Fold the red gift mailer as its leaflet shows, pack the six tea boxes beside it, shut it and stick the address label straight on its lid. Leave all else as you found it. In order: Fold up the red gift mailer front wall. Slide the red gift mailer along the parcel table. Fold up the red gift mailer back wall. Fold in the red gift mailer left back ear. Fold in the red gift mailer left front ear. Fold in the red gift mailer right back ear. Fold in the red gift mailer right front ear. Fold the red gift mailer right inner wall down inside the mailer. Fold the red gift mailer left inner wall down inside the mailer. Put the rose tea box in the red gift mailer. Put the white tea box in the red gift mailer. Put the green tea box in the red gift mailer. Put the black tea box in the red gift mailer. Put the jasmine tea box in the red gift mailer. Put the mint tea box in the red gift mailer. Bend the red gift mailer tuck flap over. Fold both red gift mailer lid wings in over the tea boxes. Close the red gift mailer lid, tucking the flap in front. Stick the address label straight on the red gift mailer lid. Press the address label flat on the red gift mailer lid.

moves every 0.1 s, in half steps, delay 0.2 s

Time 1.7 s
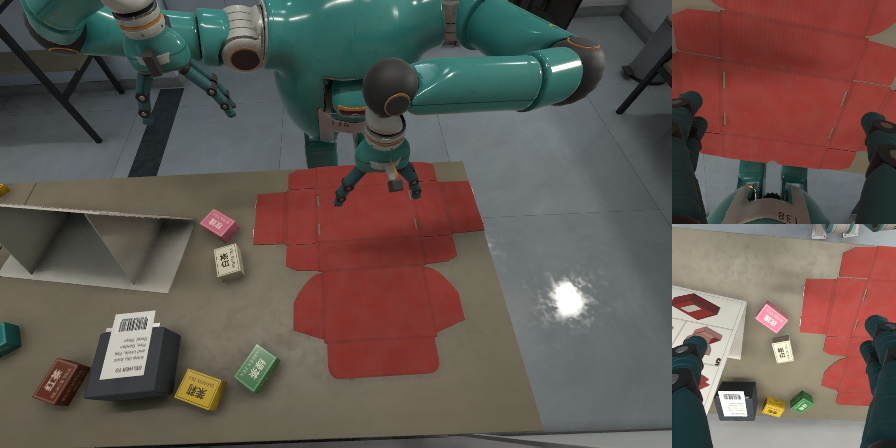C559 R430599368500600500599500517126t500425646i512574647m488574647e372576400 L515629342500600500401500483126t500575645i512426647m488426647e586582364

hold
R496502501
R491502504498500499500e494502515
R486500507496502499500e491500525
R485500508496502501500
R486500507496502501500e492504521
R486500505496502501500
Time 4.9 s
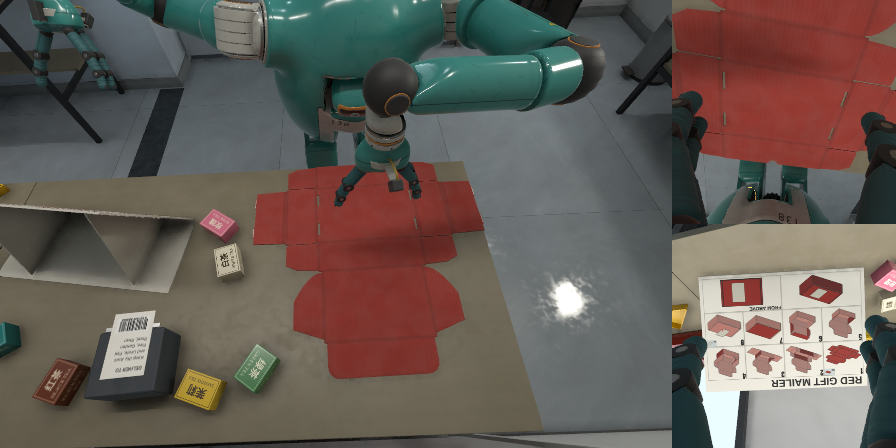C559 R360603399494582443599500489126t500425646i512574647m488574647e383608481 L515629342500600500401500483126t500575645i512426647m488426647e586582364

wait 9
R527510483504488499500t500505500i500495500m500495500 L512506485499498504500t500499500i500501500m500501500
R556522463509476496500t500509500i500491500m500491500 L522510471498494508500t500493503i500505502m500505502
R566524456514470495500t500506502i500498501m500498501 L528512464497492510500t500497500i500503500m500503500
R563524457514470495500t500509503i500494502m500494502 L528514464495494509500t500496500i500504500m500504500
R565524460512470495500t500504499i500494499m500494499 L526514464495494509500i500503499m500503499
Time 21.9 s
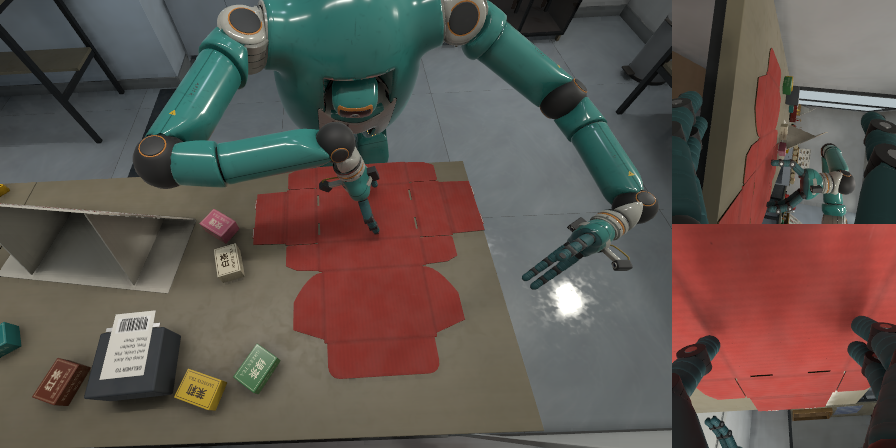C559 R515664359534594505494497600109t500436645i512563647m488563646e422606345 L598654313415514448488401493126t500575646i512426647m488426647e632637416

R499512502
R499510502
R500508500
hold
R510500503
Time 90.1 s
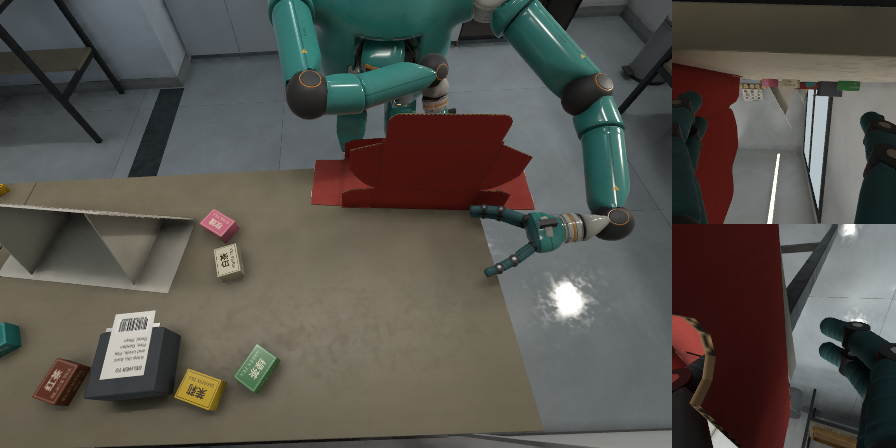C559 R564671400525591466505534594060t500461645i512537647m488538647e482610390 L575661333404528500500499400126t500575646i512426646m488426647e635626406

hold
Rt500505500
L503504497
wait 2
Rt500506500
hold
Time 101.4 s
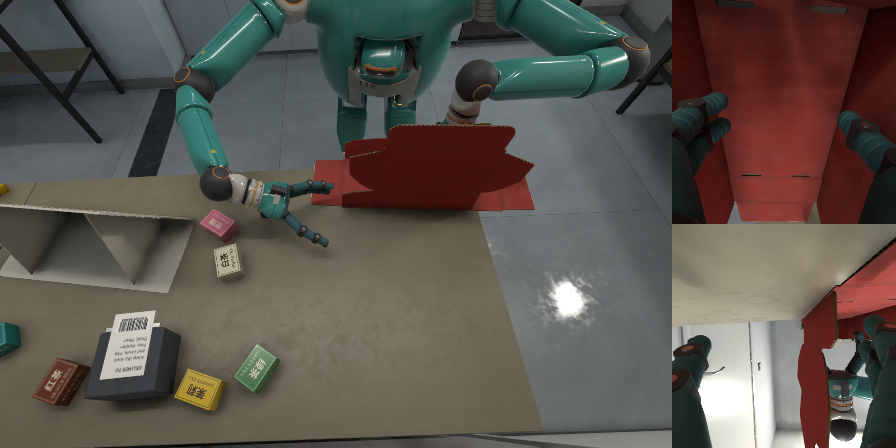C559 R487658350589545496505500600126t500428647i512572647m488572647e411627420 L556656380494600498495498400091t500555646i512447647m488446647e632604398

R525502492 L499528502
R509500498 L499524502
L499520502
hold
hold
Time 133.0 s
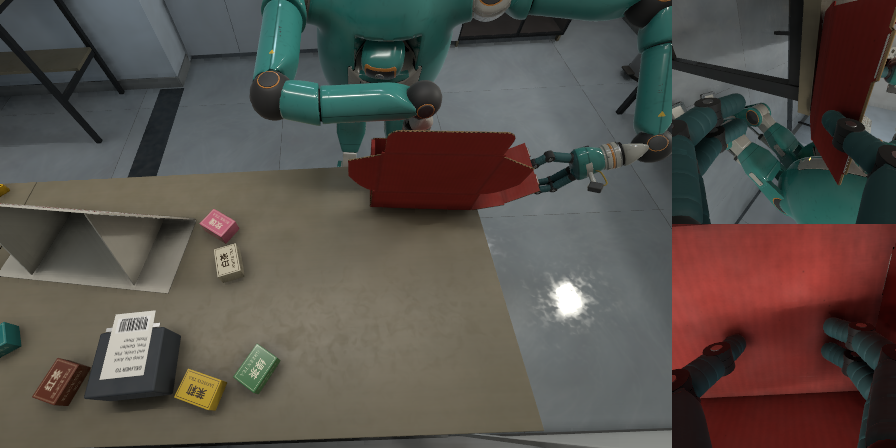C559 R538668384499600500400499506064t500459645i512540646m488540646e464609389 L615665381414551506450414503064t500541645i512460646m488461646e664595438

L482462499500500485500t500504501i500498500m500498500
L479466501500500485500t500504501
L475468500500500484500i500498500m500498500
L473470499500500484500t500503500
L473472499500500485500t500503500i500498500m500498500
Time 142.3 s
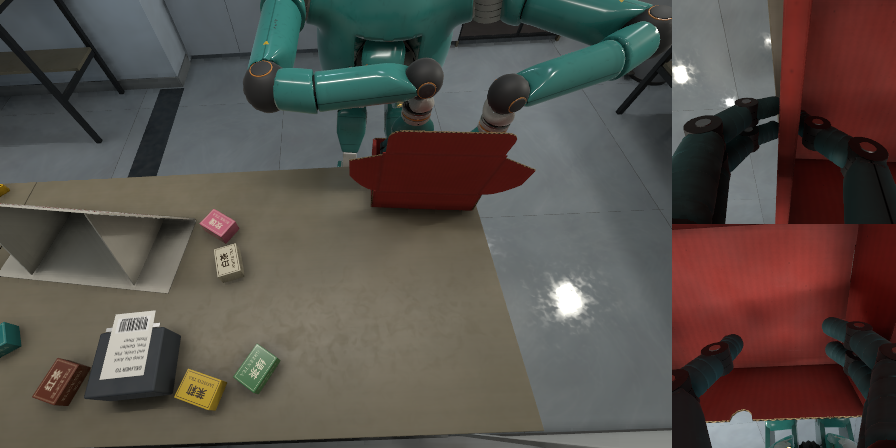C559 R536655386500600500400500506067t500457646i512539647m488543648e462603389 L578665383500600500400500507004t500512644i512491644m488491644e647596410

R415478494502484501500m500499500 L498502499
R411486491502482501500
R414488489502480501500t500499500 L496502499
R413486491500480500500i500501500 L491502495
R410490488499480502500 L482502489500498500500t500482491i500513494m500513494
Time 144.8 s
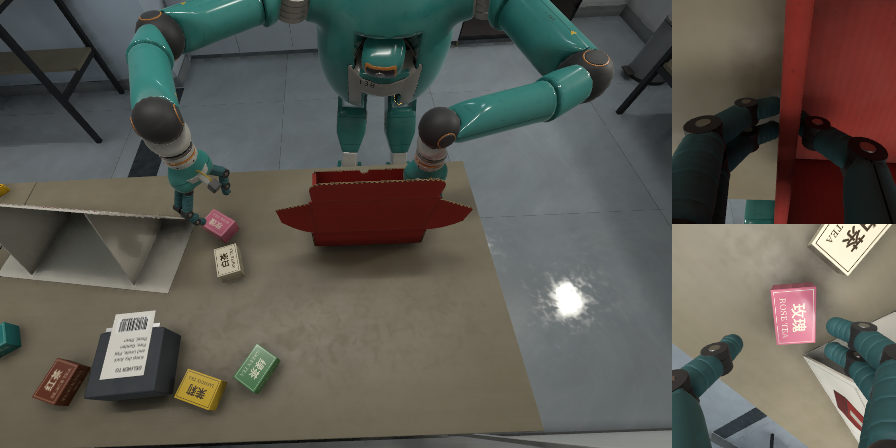C559 R426647351500600501445501417069t500456646i512542647m488543647e404595422 L542665361500600500400500497004t500512644i512491644m488491644e612602388

hold
L500502500
hold
hold
L499502502
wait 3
R501520498 L499502502t500491496i500507497m500507497
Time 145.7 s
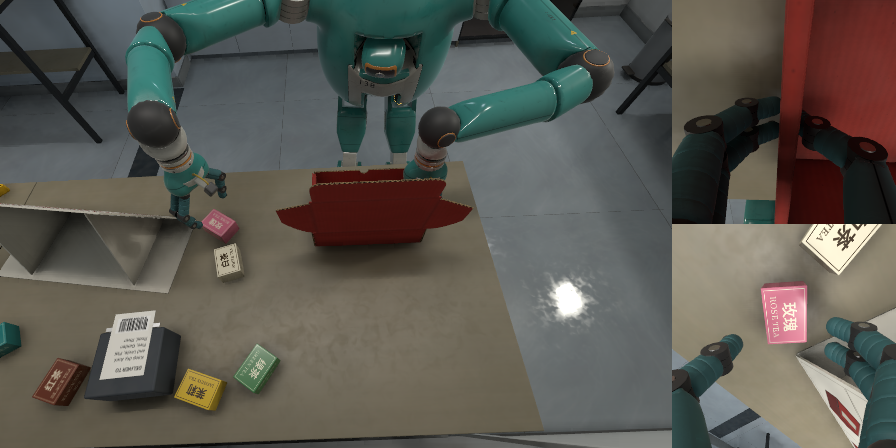C559 R424648349500600500446500416069t500456646i512542647m488543647e404595421 L542665361499600500400499497004t500512644i512491644m488491644e612602388

R501540496500498500500t500501500i500499500m500499500 L498502501t500499500i500501500m500501500
R502548494 Lt500501500i500499500m500499500
R500544494 L498500501
R501540496t500504500i500497500m500497500 L496494501500502500500t500501500i500499500m500499500
R500536500t500502500i500498500m500498500e498508499 L496488501t500500499i500501500m500501500
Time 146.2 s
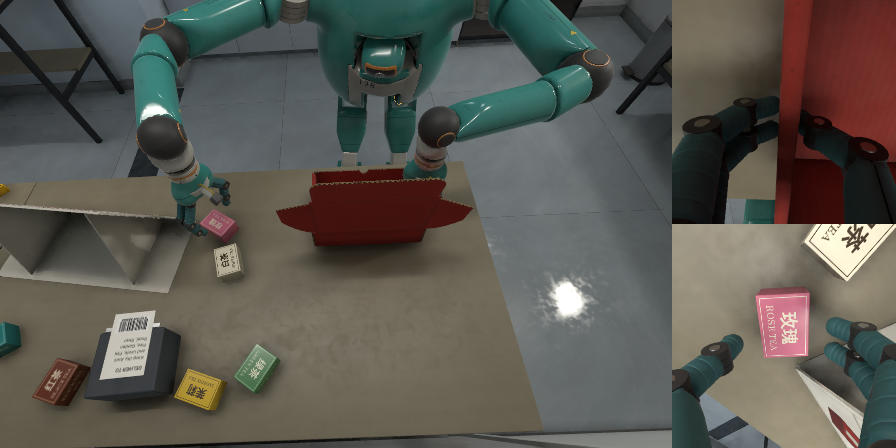C559 R424654349500600500447500415068t500457646i512542647m488542647e405598421 L542665362500600500400500496006t500513644i512490645m488490645e612602388

R500534500t500504500i500497500m500497500 L498484499t500509500i500490500m500490500e499486496
R501532498t500503500i500497500m500497500 L500480500t500522500i500480500m500481501
R501518498t500505500i500495500m500495500 L501454498t500522501i500478501m500479501
Rt500509500i500491500m500491500 L502436501t500513501i500485501m500485501
Rt500501500i500499500m500499500 L504426499i500493501m500492501
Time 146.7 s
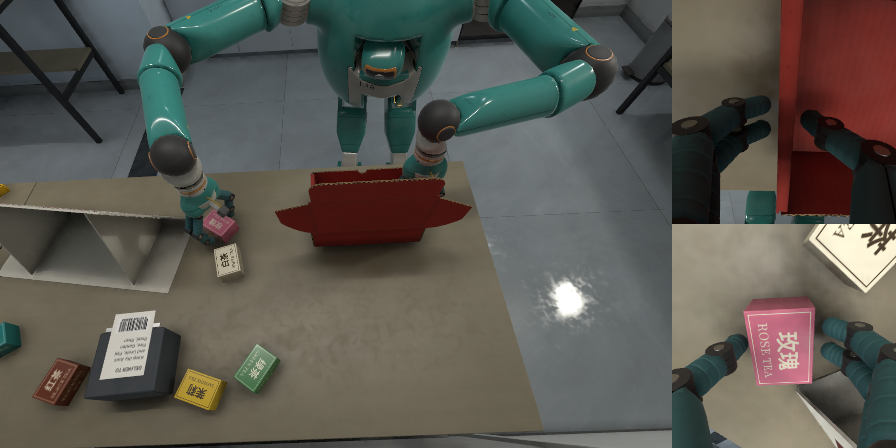C559 R425665348500600500447500415060t500461646i512539647m488539647e405602420 L541660362500600500400500497033t500527645i512477645m488477645e612600387

Rt500506499i500495499m500495499 L508434502
Rt500505500i500495500m500495500 L506460502
Rt500505500i500495500m500495500
Rt500501500i500499500m500499500
Rt500506498i500496499m500497499
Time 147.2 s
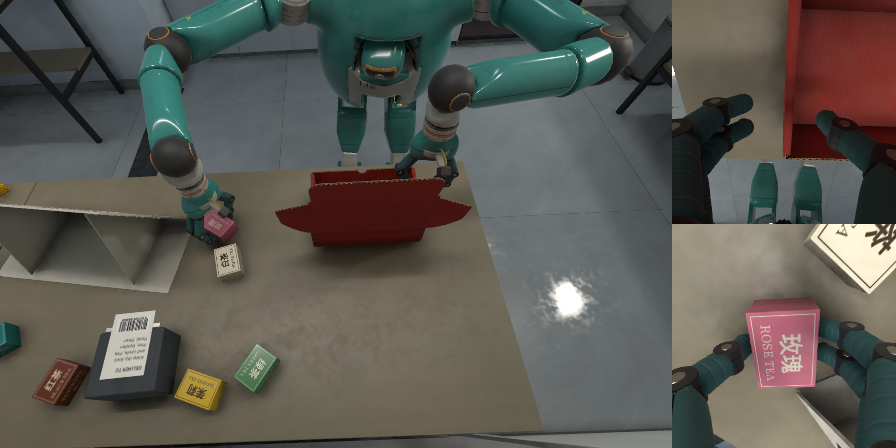C559 R425665348500600500447500415047t500468646i512532647m488532647e405602420 L542645362499600500400499497052t500536645i512467646m488466647e613592388

R500498500t500511497i500493498m500493498 L502500501t500501500i500498500m500498500
R500476500t500514496i500490498m500490498 L522494504500500506500
R502454501 L543488510500500515500t500502500i500497500m500497500
R509444505500506500500t500513497i500489498m500489498 L553486512499500518500
R518446509500510500500 L552486514499500518500t500503500i500497500m500497500
R522448510500512500500 L550486514501500519500
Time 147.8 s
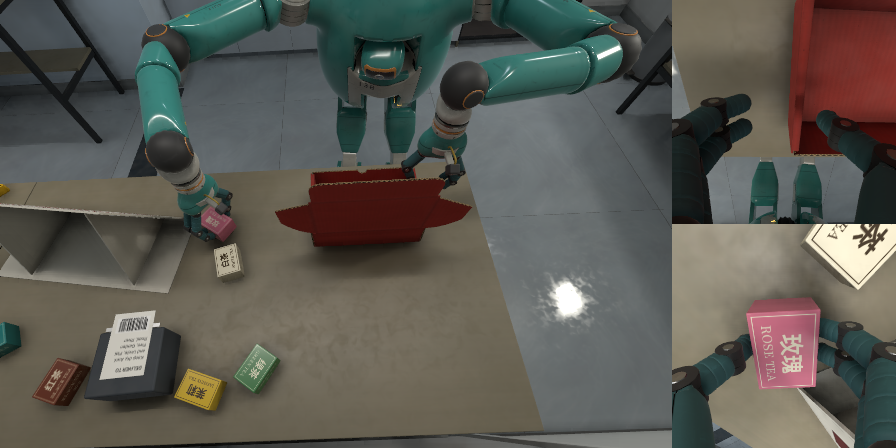C559 R424660348500600500447500415045t500470645i512532646m488532646e405600420 L547644363494600500400494497054t500536645i512465646m488465647e619592390

R526452511500514500500 L550486514501500519500t500504500i500496500m500496500
R542464520500518500500 L546492513501500521500t500505500i500495500m500495500
R559476528501522498500 L541498511500500523500t500504500m500496500
R564480530502526499500 L536500512500500525500t500507500i500493500m500493500
R566480530502526501500 L534500511500500525500t500504500i500496500m500496500
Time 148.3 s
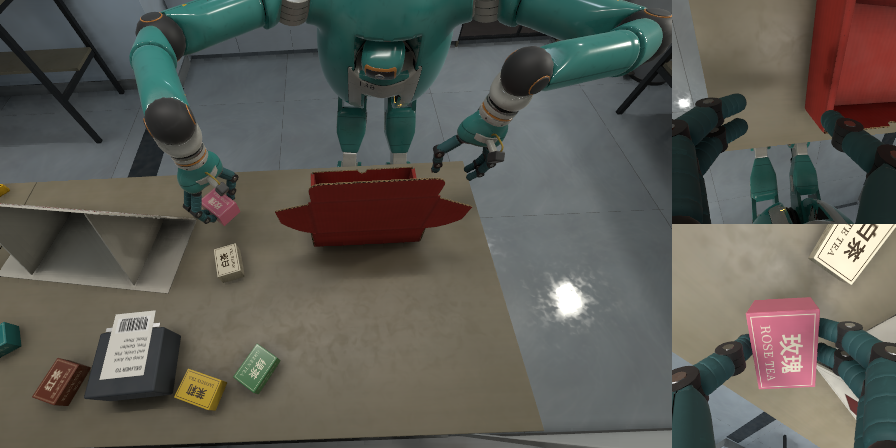C559 R432647351499600499436499423045t500469645i512531646m488531646e404595421 L560640366476597499403476497063t500541645i512461646m488460647e639592403

R568480531500524500500 L536502512500500525500t500508500i500492500m500492500
R568480531500526500500 L534504511500500523500
R575488520501528498500 L521502508500500515500
R584496510501528498500e533500463
R590500504502528501500
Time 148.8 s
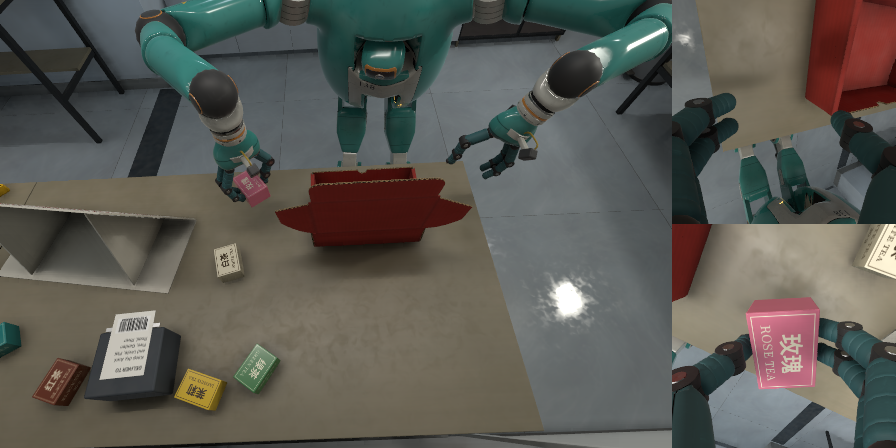C559 R450642360499600500420499440045t500469645i512531646m488531646e406594419 L569640370455589499411455497081t500550645i512452647m488452647e653593418

R590500504500528500500
R592502504501530498500
R592498504501530498500
R593500502500528500500
R591500502500528500500
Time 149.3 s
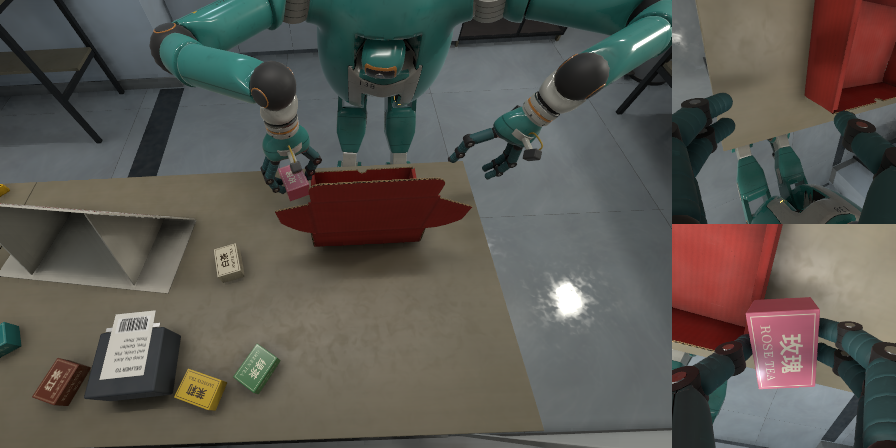C559 R472641362500600500408500461045t500469645i512531646m488531646e417595408 L570641370453588499412453497084t500551645i512450646m488450647e654592420

R587500501500522500500
R583502498500516500500
R582504497500514500500
R580504497499512498500
R580504495499512498500
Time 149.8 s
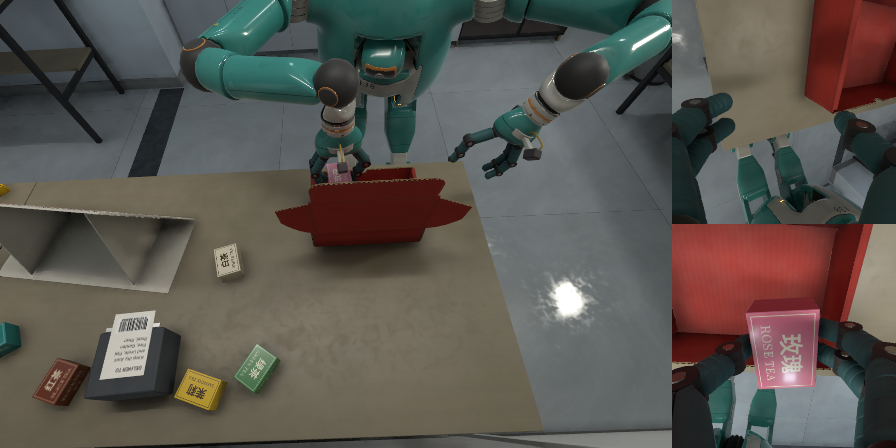C559 R499641362500600500401500486045t500469645i512531646m488531646e435596396 L570640370453588499412453497084t500551645i512450646m488450647e654592420

R576504496500512500500
R546504498
R515500500
hold
hold
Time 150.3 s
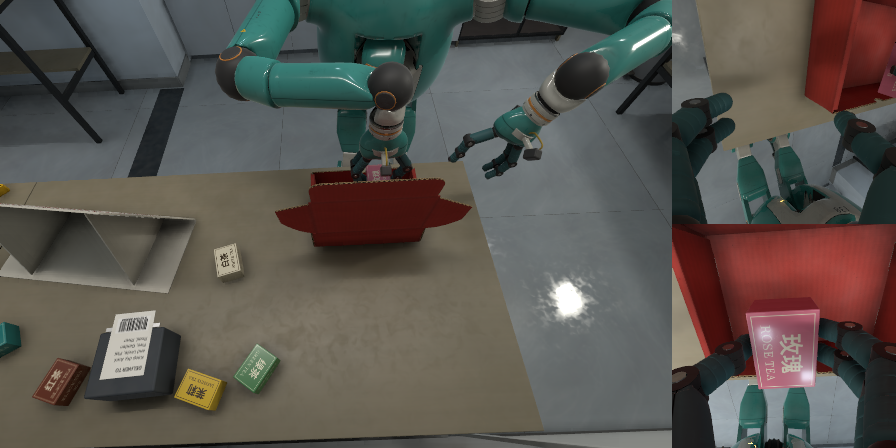C559 R518642361500600501400500496045t500469645i512531646m488531646e451597390 L570640370453588499412453497084t500551645i512450646m488450647e654592420

hold
hold
hold
L500498500
hold
hold
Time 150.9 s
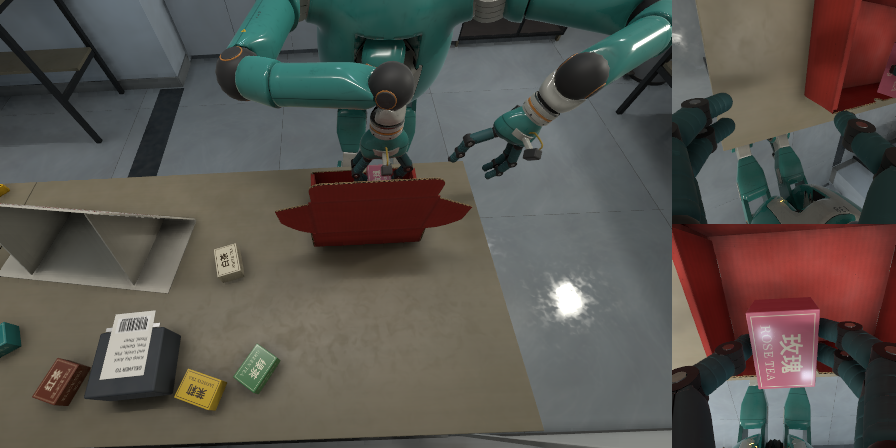C559 R518642361500600500400500496045t500469645i512531646m488531646e451597390 L570640370453588499412453497084t500551645i512450646m488450647e654592420

hold
R498540499
R496578499
R496588501
R498578499 L500500500
R500558500
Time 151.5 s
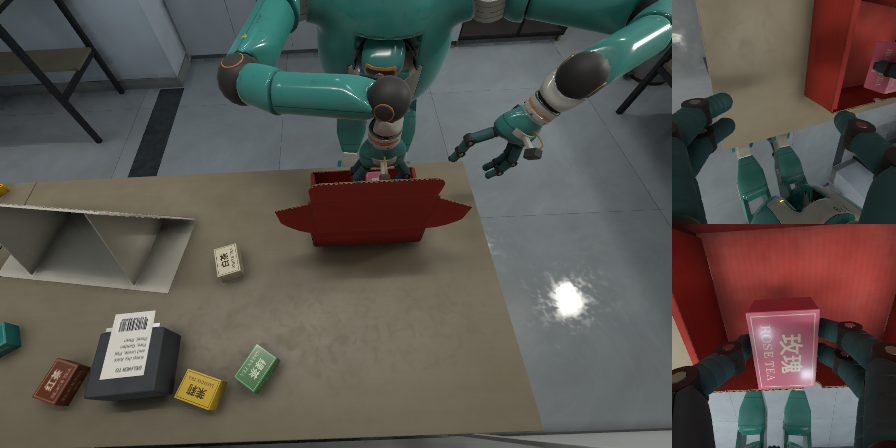C559 R518648361500600500400500496045t500469645i512531646m488531646e450601391 L570640370453588499412453497084t500551645i512450646m488450647e654592420

R500534500
R500516500
R500508500
hold
R500502500
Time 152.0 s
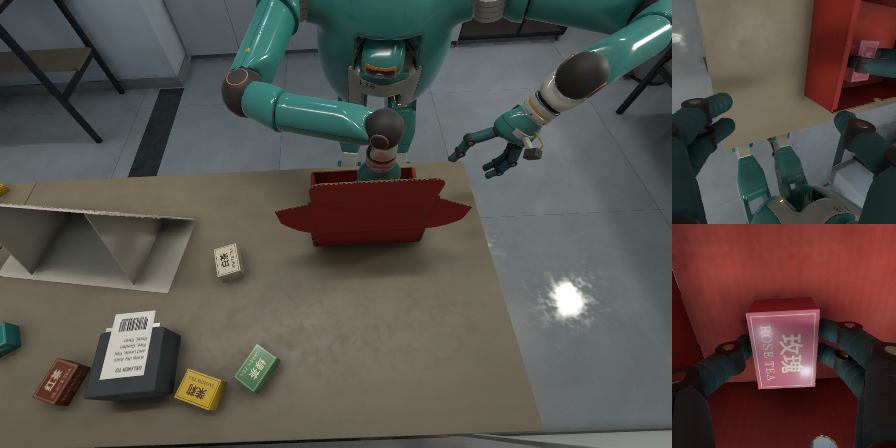C559 R518664361500600500400500496045t500469645i512531646m488531646e450608392 L570640370453588499412453498084t500551645i512450646m488450647e654592420

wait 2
R501502502 L513502506503486495500
R501502504t500510498i500492499m500493499 L528502510508474488500
R500502506t500503500i500497500m500497500 L532502511508470486500
Rt500499500i500501500m500501500 L530502510508468486500
Rt500498500i500502500m500502500 L533502509509468484500
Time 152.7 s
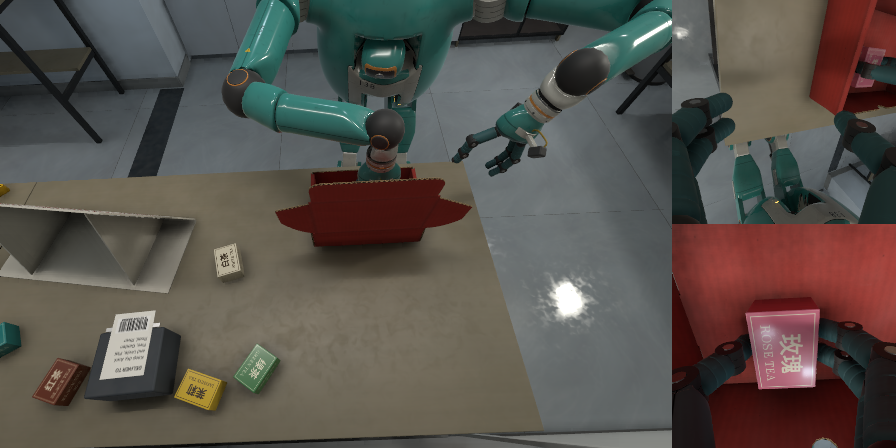C559 R518665361500600500400500496045t500469645i512531646m488531646e450609392 L572641371455589497411455490084t500551645i512450646m488450647e655590421

R500496500t500500499i500501500m500501500 L533502509509470484500
R500468500t500499500i500501500m500501500 L533504509508470486500
R500434500t500494500i500506500m500506500 L531504508508470486500i500499500m500499500
R495408505t500492500 L530502510508470486500
R487404511500502500500 L532502511508468486500
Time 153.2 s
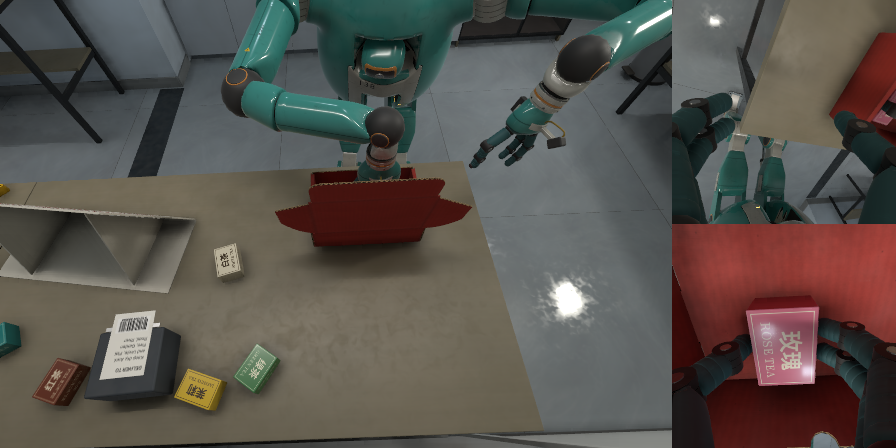C559 R518662362500600500400500496049t500467645i512533646m488533646e449607392 L582641373471596493414471458084t500551645i512450646m488450647e657587425

R468436518500506500500t500497500 L533504509508468486500
R448474525500512500500e448480515 L531504508508470486500
R439490527500514500500 L530502510509470484500e498490499
R441492528502514501500 L530502510509470484500
R441492528502512501500 L531504508508470486500
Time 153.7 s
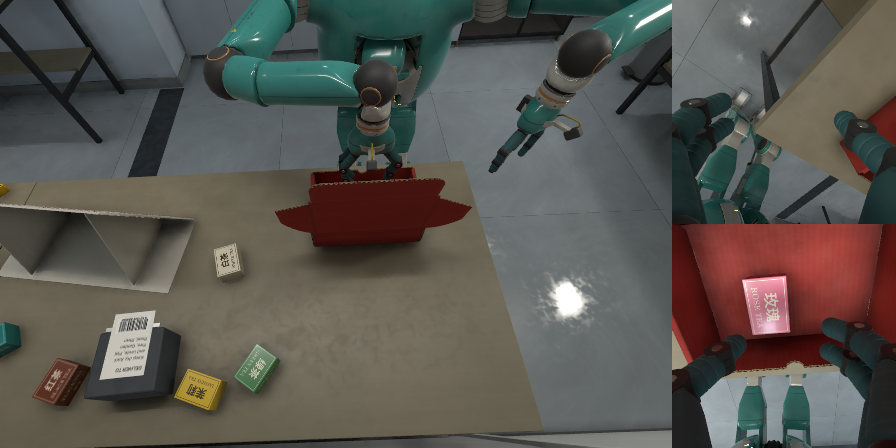C559 R511644366500600500400500501062t500460645i512539646m488539646e442597393 L591642376486599494427486433085t500551645i512449646m488449647e657585427

R438498531502512501500 L530510510510468486500
R438492529500514500500 L529504514506468491500
R436494528500514500500 L527504522501466496500t500501500
R431502533502516501500 L530506527500466500500
R423508539502518501500 L531506525500466500500
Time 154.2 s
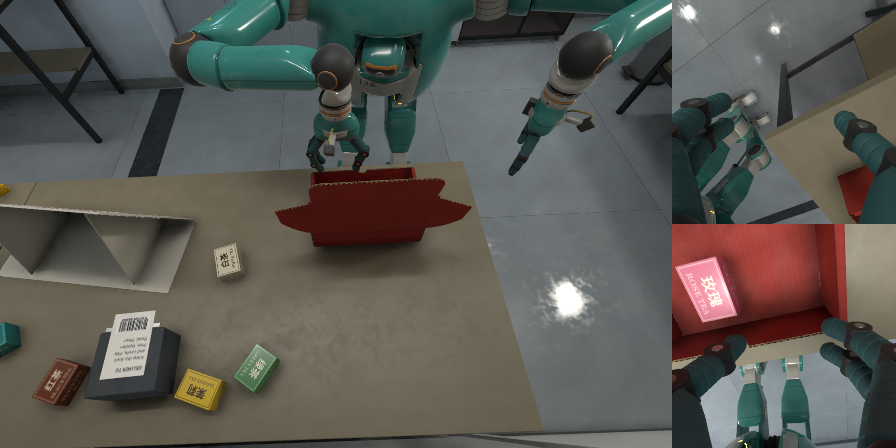C559 R494642373500600499401500514062t500460645i512539646m488539646e426595402 L600644379500600500450500414085t500551645i512449646m488449647e658584427

R417512540500518500500 L531506525500466500500
R415514539500518500500 L529506524500466500500
R417514540502518501500 L528508526500466500500
R416512542502518501500 L528508526500466500500
R419510540499518502500 L529506524502466501500
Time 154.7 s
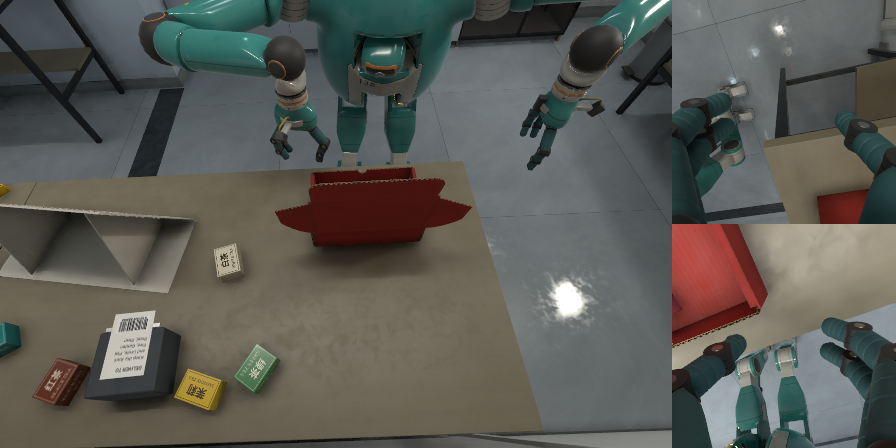C559 R475643383501600499404501528062t500460645i512539646m488539646e407593418 L608645385500600499477499403086t500552645i512449646m488449647e661579439

R417510540499518502500 L531506523502466501500i500499500m500499500
R417512540502516501500 L531506523500466500500e503486542
R417514540502518501500 L529508524500466500500
R417512540500518500500 L528506526500466500500
R414510541500518500500 L531504525500464500500
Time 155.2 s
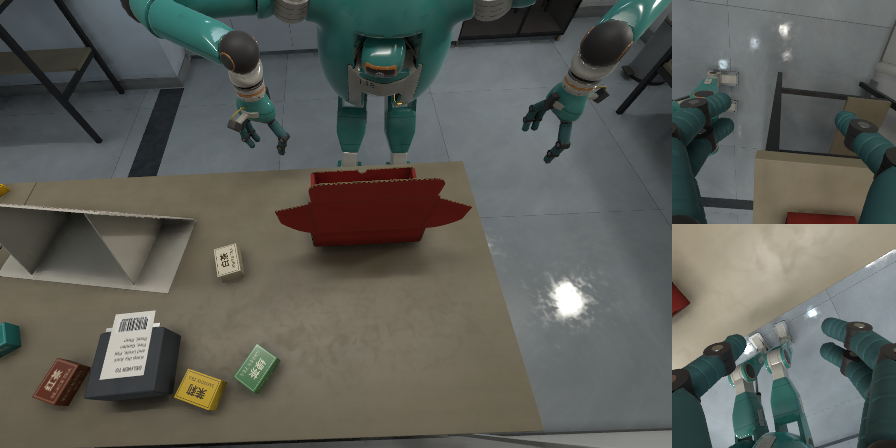C559 R450647395500600500411500545062t500460645i512539646m488539646e393585444 L617647393500600500513500401086t500552645i512449646m488449647e663574450

R416514542500518500500 L531508525500464500500
R422512537500516500500 L531508523500466500500
R453506522500510500500e509474544 L531506523500466500500
R483500508 L531508525500466500500t500501500i500499500m500499500
L529508524502466499500
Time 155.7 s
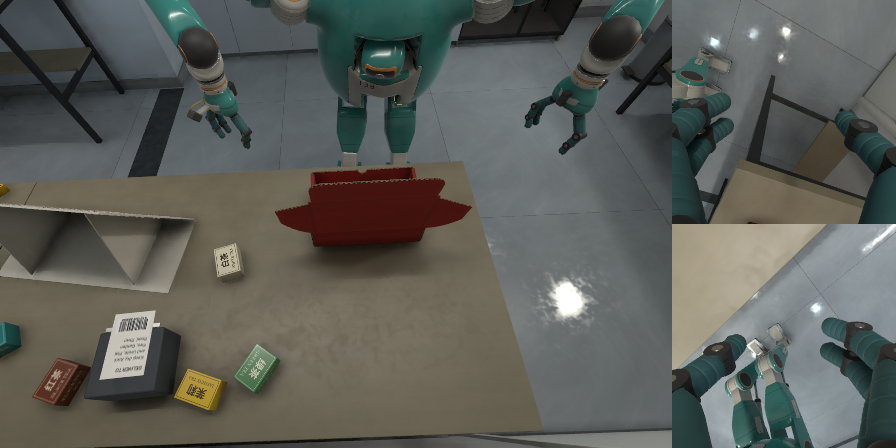C559 R427651406500600500420500560062t500460645i512539646m488539646e394569469 L625649400500600499545500411086t500552645i512449646m488449647e662569461

L527506522502468501500
L517504513500480500500
hold
L500500500
hold
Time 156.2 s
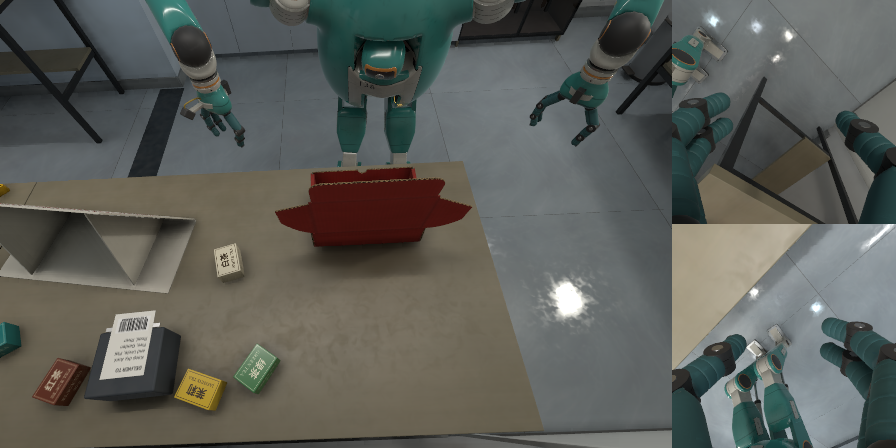C559 R425650407500600500421500561062t500460645i512539646m488539646e394568471 L632651405500600500568500427087t500553645i512448647m488448647e660564469

L500498500
R500490500e502486499 L499486502e498480501
R500470500498500499500e502466501 L499468502498500499500e491454502
R500454500e501454504 L500454500496500499500e491438502
R500444500498500501500e498456506 L500446500e495438503
R500444500498500501500e496464507 L501446498498500501500e499446504
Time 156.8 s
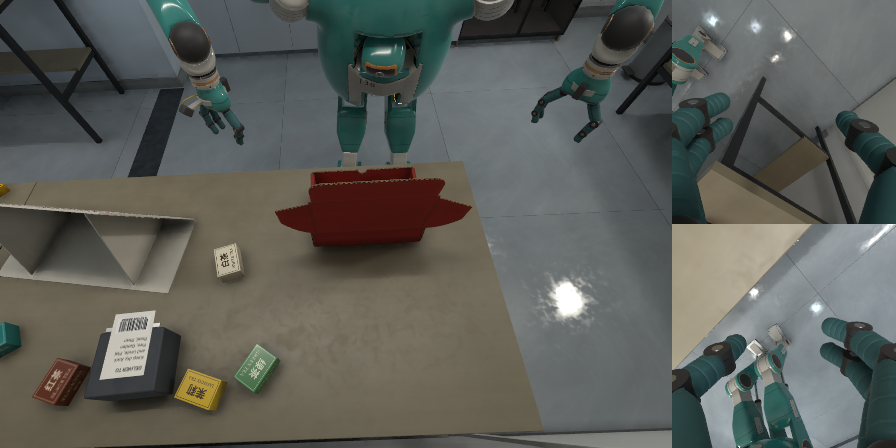C559 R425647407500600499421501561062t500460645i512539646m488539646e394564471 L632647406500600499569499427088t500553645i512448647m488448647e659560469

R500452500e492476506 L501452498e505460503
R500460500e489488503 L499460502e512474501
R500464500e487498503 L500462500e516484500
R500470500e485514502 L500468500502500501500e521498499
R500484500502500499500e485532496 L499484502504500499500e526524495
